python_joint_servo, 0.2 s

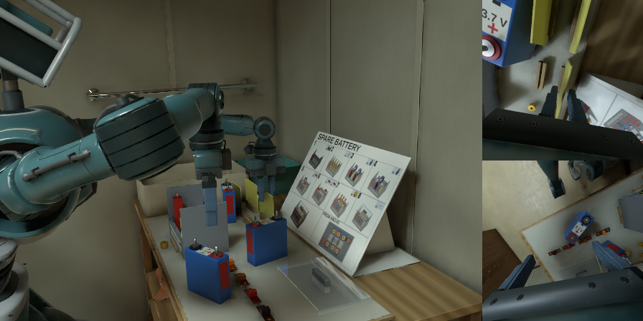R joints 122 55 -104 120 -68 91 -103, 366 -209 1002, -1 0 -100, 22 98 0, 110. L joints 93 9 -110 31 109 -83 -70, 644 176 870, -1 0 -100, 100 -1 -1, 20. Torso joints 323. Base. Camera 158 -999 1289, 32 92 -23, 94 -34 -5
right.servo_j([2.122, 0.953, -1.820, 2.103, -1.187, 1.593, -1.805])
right.gripper.move(0.110)
left.servo_j([1.630, 0.166, -1.928, 0.549, 1.907, -1.448, -1.226])
left.gripper.move(0.020)
torso.move(0.323)
base.move(0.000, 0.000, 0.000)

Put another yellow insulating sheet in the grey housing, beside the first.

left.servo_j([1.608, 0.163, -1.926, 0.546, 1.894, -1.428, -1.227])
